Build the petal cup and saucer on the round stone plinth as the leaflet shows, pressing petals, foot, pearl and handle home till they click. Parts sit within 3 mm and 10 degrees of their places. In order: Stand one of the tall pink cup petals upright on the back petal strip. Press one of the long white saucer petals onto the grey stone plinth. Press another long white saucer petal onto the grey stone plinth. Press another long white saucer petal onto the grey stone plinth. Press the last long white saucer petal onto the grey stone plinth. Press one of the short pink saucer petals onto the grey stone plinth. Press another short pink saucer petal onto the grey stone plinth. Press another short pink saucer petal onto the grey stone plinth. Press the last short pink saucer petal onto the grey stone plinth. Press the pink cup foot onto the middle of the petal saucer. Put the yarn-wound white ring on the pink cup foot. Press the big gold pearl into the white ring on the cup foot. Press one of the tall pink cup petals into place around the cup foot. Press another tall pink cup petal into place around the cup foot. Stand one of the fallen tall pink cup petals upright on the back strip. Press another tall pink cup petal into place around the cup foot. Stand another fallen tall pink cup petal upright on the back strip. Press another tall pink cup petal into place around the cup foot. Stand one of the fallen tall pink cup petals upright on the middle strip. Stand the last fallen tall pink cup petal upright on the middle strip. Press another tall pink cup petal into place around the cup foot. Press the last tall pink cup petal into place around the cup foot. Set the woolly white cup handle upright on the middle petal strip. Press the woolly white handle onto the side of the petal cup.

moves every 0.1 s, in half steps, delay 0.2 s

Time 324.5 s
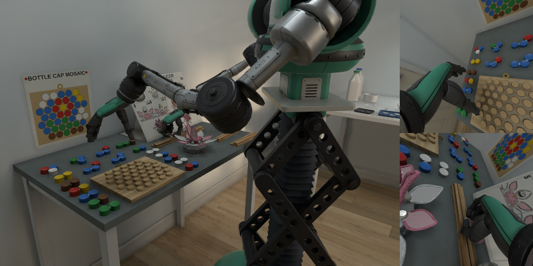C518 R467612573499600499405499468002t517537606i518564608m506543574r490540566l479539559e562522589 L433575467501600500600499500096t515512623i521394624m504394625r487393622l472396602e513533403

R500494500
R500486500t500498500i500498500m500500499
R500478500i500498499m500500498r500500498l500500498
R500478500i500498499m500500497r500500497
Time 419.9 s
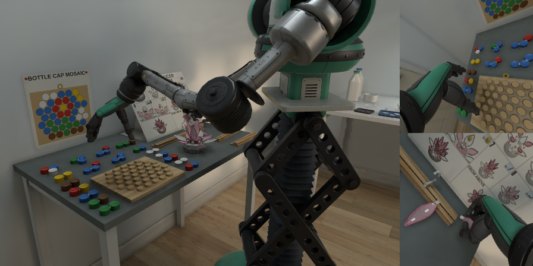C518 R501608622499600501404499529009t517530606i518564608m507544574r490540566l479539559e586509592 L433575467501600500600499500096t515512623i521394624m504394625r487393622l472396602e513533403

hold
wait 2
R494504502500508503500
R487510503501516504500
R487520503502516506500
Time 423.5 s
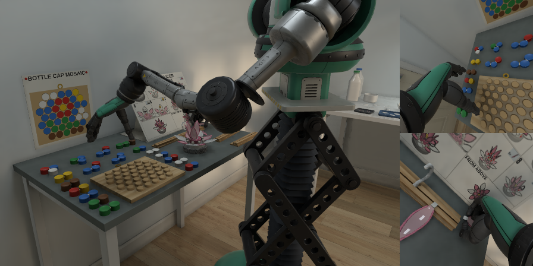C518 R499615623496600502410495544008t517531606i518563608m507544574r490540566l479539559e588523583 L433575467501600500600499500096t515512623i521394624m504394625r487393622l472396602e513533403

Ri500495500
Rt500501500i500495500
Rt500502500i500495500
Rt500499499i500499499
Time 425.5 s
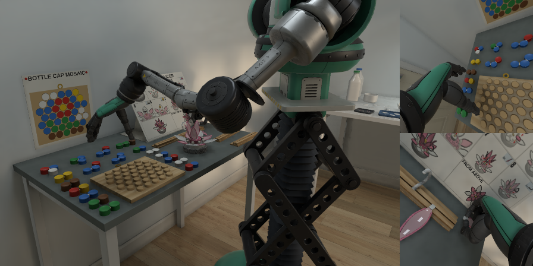C518 R499611624496600502410495544000t517535606i519555608m507544565r490541559l479541553e590521584 L433575467501600500600499500096t515512623i521394624m504394625r487393622l472396602e513533403

R500492500
hold
hold
R500494497
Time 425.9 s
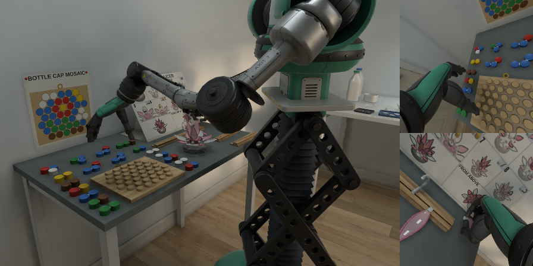C518 R499608624496600502410495544000t517535606i519555608m507544565r490541559l479541553e591520584 L433575467501600500600499500096t515512623i521394624m504394625r487393622l472396602e513533403

R502486493
R503484485499504498500
R502486480499508498500
R500490482497518500500
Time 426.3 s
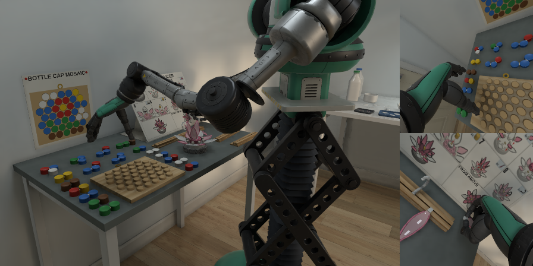C518 R499606623496600502411496544000t517535606i519555608m507544565r490541559l479541553e593520583 L433575467501600500600499500096t515512623i521394624m504394625r487393622l472396602e513533403

R500494490496530501500
R499496493493542501500
R499496493493550501500e495558447
R499498493490558500500
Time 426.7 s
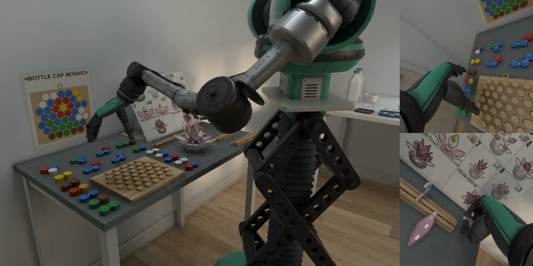C518 R500605620496600500419497558000t517535606i519555608m507544565r490541559l479541553e595528575 L433575467501600500600499500096t515512623i521394624m504394625r487393622l472396602e513533403

R499498493491564502500
R501498492491566502500
R501498492491566505500e466548450
R501498492491566505500
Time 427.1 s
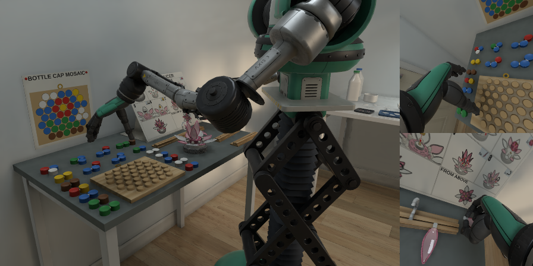C518 R500604618494600494455502589000t517535606i519555608m507544565r490541559l479541553e591541563 L433575467501600500600499500096t515512623i521394624m504394625r487393622l472396602e513533403

R501498492492566506500
R502498490492566506500
R502500490494566508500
R502502490494566508500e452524464
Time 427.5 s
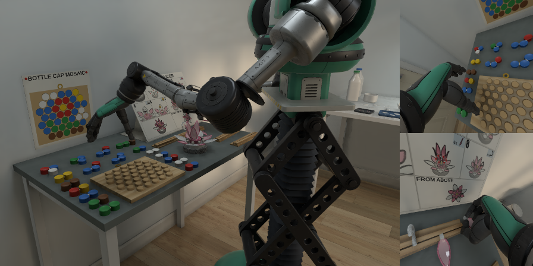C518 R501604616487599493494507600000t517535606i519555608m507544565r490541559l479541553e583549554 L433575467501600500600499500096t515512623i521394624m504394625r487393622l472396602e513533403

R502502490495564509500e453520469
R502502490496560508500e461514478
R502504490496554508500e472506492
R502506490499544506500e480504498
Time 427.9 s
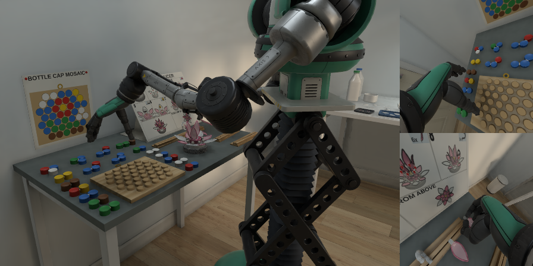C518 R501605614478597496538512592000t517535606i519555608m507544565r490541559l479541553e574553547 L433575467501600500600499500096t515512623i521394624m504394625r487393622l472396602e513533403

R502510490499532506500
R501518492500518503500
R500522497
R500518500
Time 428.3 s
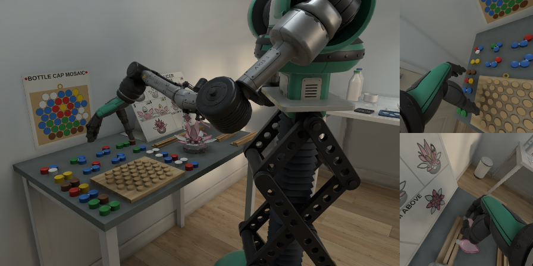C518 R501606612473596503562515577000t517535606i519555608m507544565r490541559l479541553e571554545 L433575467501600500600499500096t515512623i521394624m504394625r487393622l472396602e513533403

R500510500
hold
R500500500
hold
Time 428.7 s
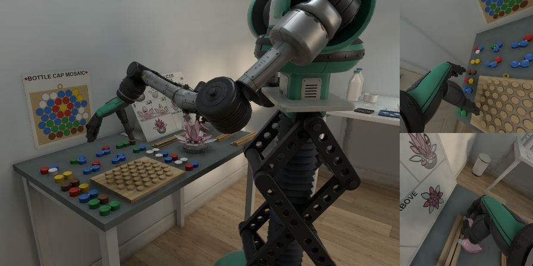C518 R501610612474596503563515576000t517535606i519555608m507544565r490541559l479541553e570554545 L433575467501600500600499500096t515512623i521394624m504394625r487393622l472396602e513533403

hold
R503500500502500499500
R506502498506500495500e510496510
R509506495509500492500e512494511
R509506495511500491500
R507508496509500492500
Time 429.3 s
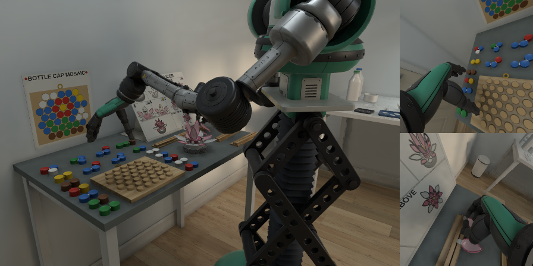C518 R502610612476597507563510577000t517535606i519555608m507544565r490541559l479541553e572553546 L433575467501600500600499500096t515512623i521394624m504394625r487393622l472396602e513533403

R505508496
R502508499
R500508500
R500510500
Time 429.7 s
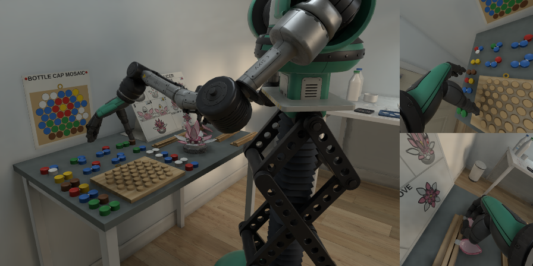C518 R503612612480597511563505577000t517535606i519555608m507544565r490541559l479541553e572553546 L433575467501600500600499500096t515512623i521394624m504394625r487393622l472396602e513533403

R500512500
R500510500
R500498500
hold
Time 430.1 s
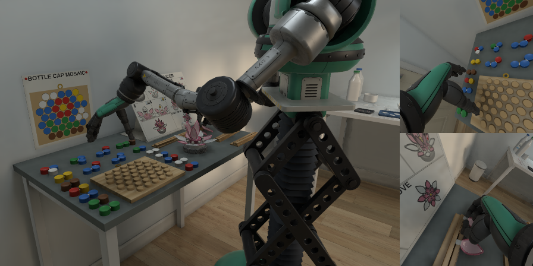C518 R503613612480597511563505577000t517535606i519555607m507544565r490541559l479541553e571553546 L433575467501600500600499500096t515512623i521394624m504394625r487393622l472396602e513533403

R500500500
hold
hold
hold
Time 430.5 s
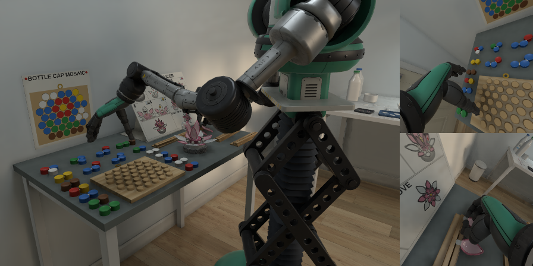C518 R503613612480597511563505577000t517535606i519555607m507544565r490541559l479541553e572553546 L433575467501600500600499500096t515512623i521394624m504394625r487393622l472396602e513533403

hold
Rt501502499i500498499
R500498500t500501500i500499500
R500498500502500499500t500499500i500501500
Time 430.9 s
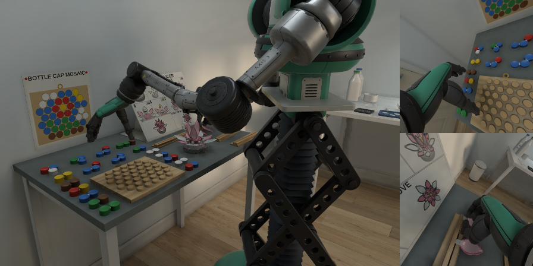C518 R503613612480597511563505577000t517535606i519555607m507544565r490541559l479541553e572553546 L433575467501600500600499500096t515512623i521394624m504394625r487393622l472396602e513533403

Rt500498500i500502500
hold
hold
Rt500498500i500502500
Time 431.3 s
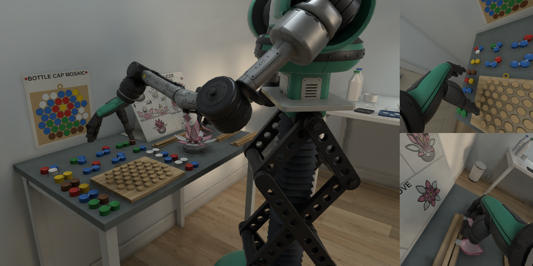C518 R503613612480597511563504577003t517533606i519557608m507544565r490541559l479541553e571553546 L433575467501600500600499500096t515512623i521394624m504394625r487393622l472396602e513533403

Rt500500501i499504500m500499504r500499503l500499502
Rt500499500i499505500m500500506r500498503l501498503
Rm499500506r500498503l500499505
Rt500498500i500503500m499500505r500500502
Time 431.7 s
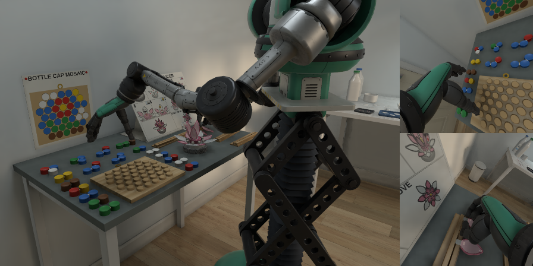C518 R503613612480597511563504577005t517532606i518561608m507543569r490540561l479539555e571553546 L433575467501600500600499500096t515512623i521394624m504394625r487393622l472396602e513533403

Ri500502500r500500502l500500503
Rm500500502r500500502
Rm500500502r500500502l500500502
Rl500500501
Rr500500502
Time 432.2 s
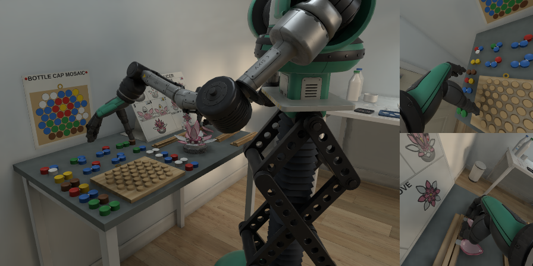C518 R503613612480597511563504577008t517530607i518564608m506543574r490540564l478539559e571553546 L433575467501600500600499500096t515512623i521394624m504394625r487393622l472396602e513533403

Rr500501501
R500496500t500498500i500501500
R500490500
R502480499
R500470497
R501466494500496500500t500496500i499504500
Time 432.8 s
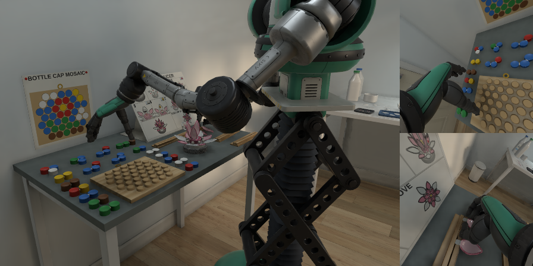C518 R504611612480597511563504577011t517528607i518565608m506543574r491540565l479539560e572553546 L433575467501600500600499500096t515512623i521394624m504394625r487393622l472396602e513533403

R501468489497488497500i499505500
R503472485495478494500i499504500
R501480486494466489500
R500486490494454487500
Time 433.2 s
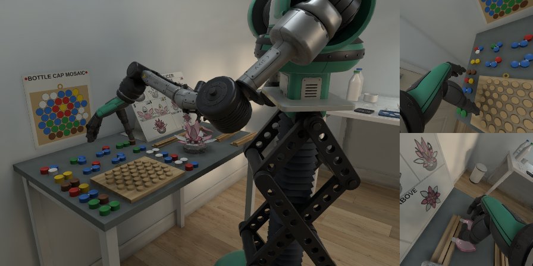C518 R504604609481598508557504582016t517525607i517569608m506543574r491540565l479539560e575553546 L433575467501600500600499500096t515512623i521394624m504394625r487393622l472396602e513533403

R500490490494444484500e542478535
R498490488495438481500e544474541
R498490488496436480500e540472542
R499492486498436481500e537472539
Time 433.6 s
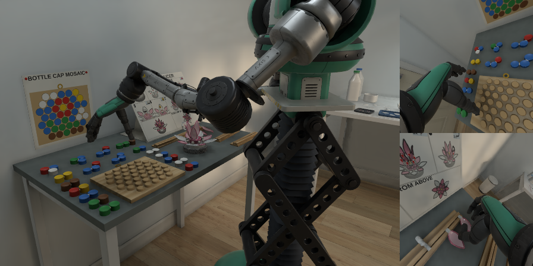C518 R504602607491600499524503597017t517525607i517569608m506543574r491540565l479539560e583549552 L433575467501600500600499500096t515512623i521394624m504394625r487393622l472396602e513533403

R499492486500438482500e536468540
R499490486503438482500
R499490486505438481500
R501494486506438482500
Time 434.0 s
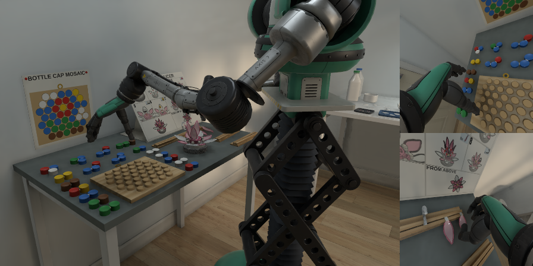C518 R504600604508600500474502597017t517525607i517569608m506543574r491540565l479539560e590543561 L433575467501600500600499500096t515512623i521394624m504394625r487393622l472396602e513533403

R501494486507438484500
R500494484510438484500
R500492484511436485500e524448542
R502494483514436489500e524444542
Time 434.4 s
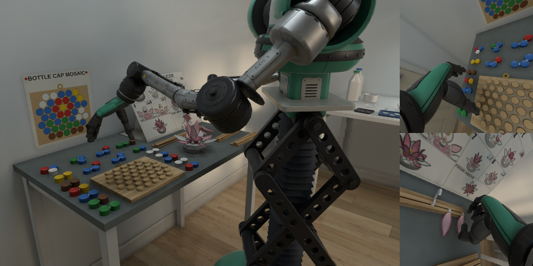C518 R504598602517598510440502580017t517525607i517569608m506543574r491540565l479539560e595535568 L433575467501600500600499500096t515512623i521394624m504394625r487393622l472396602e513533403

R504492483515438490500
R504494483516438492500
R504492483516438492500
R504494483516438494500
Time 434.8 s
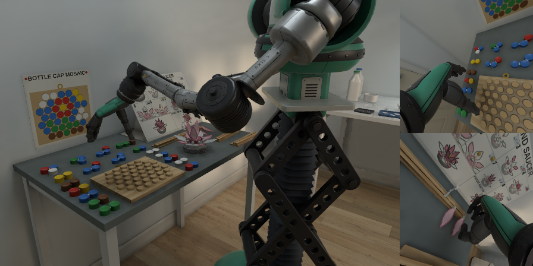C518 R505597599515594531409501540017t517525607i517569608m506543574r491540565l479539560e600524576 L433575467501600500600499500096t515512623i521394624m504394625r487393622l472396602e513533403

R504494483517438496500e523458512
R507494484518438500500e532476492
R507492484518438503500e536482484
R509492485518438503500e531478487
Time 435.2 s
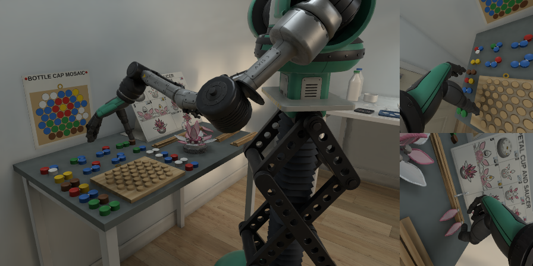C518 R505595597500589547400501498017t517525607i517569608m506543574r491540565l479539560e604515579 L433575467501600500600499500096t515512623i521394624m504394625r487393622l472396602e513533403

R508492488518438506500e518460506
R508494491516442507500e512460511
R506496492511456507500e510478502
R502496496508470506500e514496491
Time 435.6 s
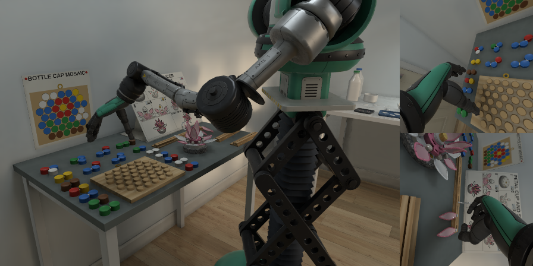C518 R505594595478583552408501461017t517525607i517569608m506543574r491540565l479539560e609509579 L433575467501600500600499500096t515512623i521394624m504394625r487393622l472396602e513533403

R503496497507476505500e511504488
R503496497508476504500e510504490
R503496497508478504500e508502491
R503498497507478505500e506502492
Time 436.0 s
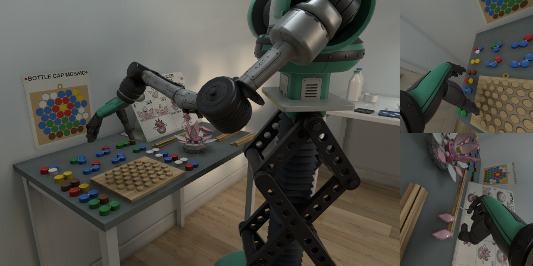C518 R506593594465579551418500443017t517525607i517569608m506543574r491540565l479539560e612509577 L433575467501600500600499500096t515512623i521394624m504394625r487393622l472396602e513533403

R504498499505476503500e505502493
R504498499505476503500
R502494496507476505500
R499494496505476506500e515556446
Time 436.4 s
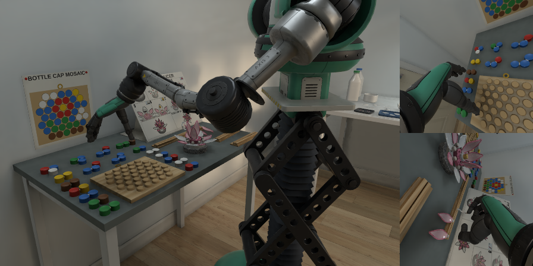C518 R506592593455576547428501430017t517525607i517569608m506543574r491540565l479539560e613510575 L433575467501600500600499500096t515512623i521394624m504394625r487393622l472396602e513533403

R499496496504480505500
R500498497503486503500e504538463
R502498499501492502500
hold
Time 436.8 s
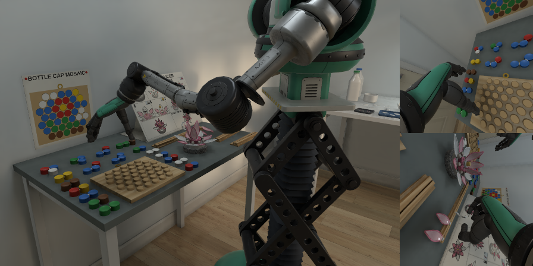C518 R506591592446573542439500421017t517525607i517569608m506543574r491540565l479539560e615518566 L433575467501600500600499500096t515512623i521394624m504394625r487393622l472396602e513533403

hold
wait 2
Rt500498503i499503505
Rt500490512i498513514
Rt500477517i498527516
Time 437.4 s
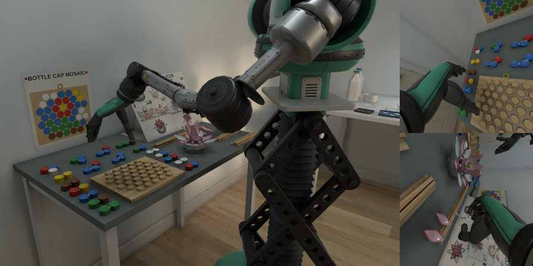C518 R506591592445573542440500420017t517524607i517570609m506543574r491540565l479539560e615520565 L433575467501600500600499500096t515512623i521394624m504394625r487393622l472396602e513533403

Rt499469513i499530510
Rt499474505i501519503
Rt499485500i501509499
Rt499495499i501503499
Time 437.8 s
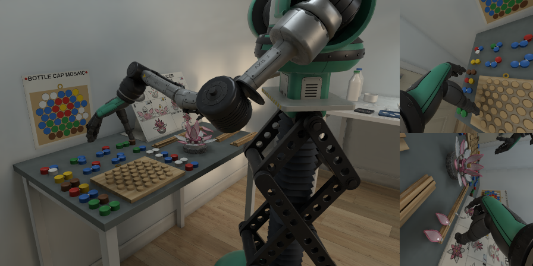C518 R506591592445573542440500420063t517495624i515602624m506543574r491540565l479539560e615519565 L433575467501600500600499500096t515512623i521394624m504394625r487393622l472396602e513533403

Rt498497499i500503499
Rt499498500
hold
hold
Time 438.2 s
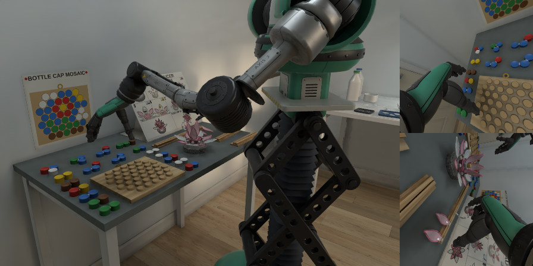C518 R506591592445573542440500420072t515488623i515606623m506543575r491540565l479539560e615519565 L433575467501600500600499500096t515512623i521394624m504394625r487393622l472396602e513533403

R500506500t500507502i500494502e500512490
R500516497t500513502i500486502e498524481
R502528496t500516501i500482501e496532473
R503534497t500512500i500487500
R502534499t500509500i500489500
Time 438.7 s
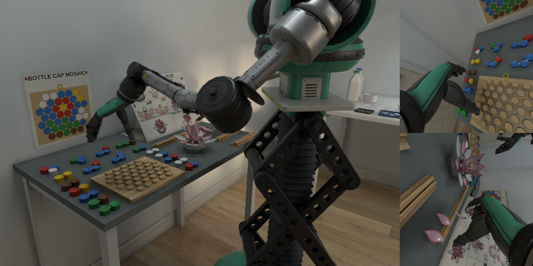C518 R506593591445573542440500420058t515496625i515596626m506543574r491540565l479539560e615524561 L433575467501600500600499500096t515512623i521394624m504394625r487393622l472396602e513533403

R500530500t500511500i500488500
R497518503t500514500i500487500
R498508504i500495500
R498502501t500503500i500499500
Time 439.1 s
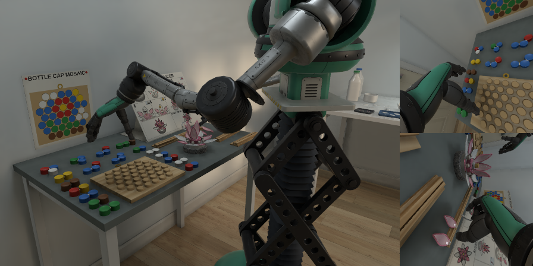C518 R506600591445573542440500420037t515510625i515580625m506543575r491540565l479539560e613528559 L433575467501600500600499500096t515512623i521394624m504394625r487393622l472396602e513533403

Rt500501500i500495500m500500499l500500499
Rt500499500i500498500m500501500l501500500
R500500500t500501500i500499500
Rt500507499i500496499m500500499r500500499l500500499
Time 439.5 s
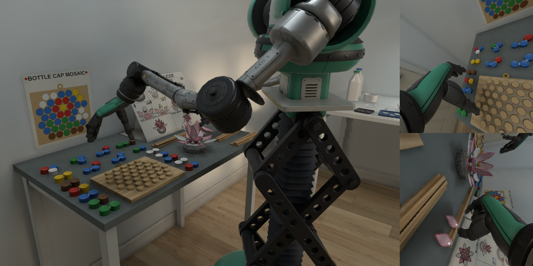C518 R506601592445573542440500420027t515517625i515574625m506543574r491540565l478539559e612528559 L433575467501600500600499500096t515512623i521394624m504394625r487393622l472396602e513533403

Rt500502500i499500500m500499500r500500501l500500501
R500500500t500503500i500497500m500500499r499500500l499500500
R498504501t500498500i500502500m500500501r500500501l500500501
R497508503501498502500
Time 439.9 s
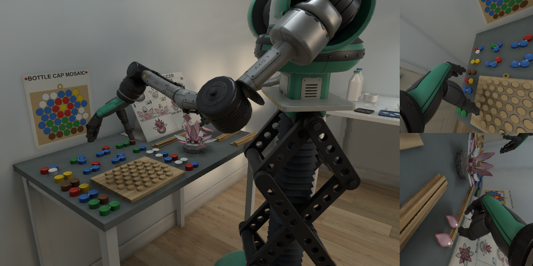C518 R506601592445573542440500420023t515520624i515573625m506543574r490540566l479539560e612528559 L433575467501600500600499500096t515512623i521394624m504394625r487393622l472396602e513533403

R495510504
R494508505500498503500
R494508505500498503500
R495510504
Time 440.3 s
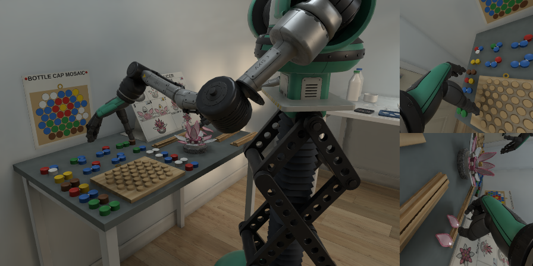C518 R505602592444572541440500420024t515519624i515574625m506543574r491540566l479539560e611530559 L433575467501600500600499500096t515512623i521394624m504394625r487393622l472396602e513533403

R495510504500498500500
R495510504500498500500
R494508505
R495510504500498500500
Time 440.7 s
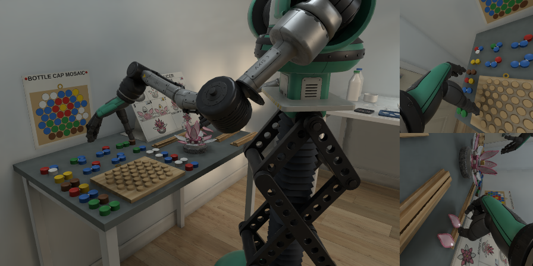C518 R504604593443571540441499419025t515519624i515574625m506543574r491540566l479539560e609532559 L433575467501600500600499500096t515512623i521394624m504394625r487393622l472396602e513533403

R494508505
R497510505
R494508505501500502500
R494508505
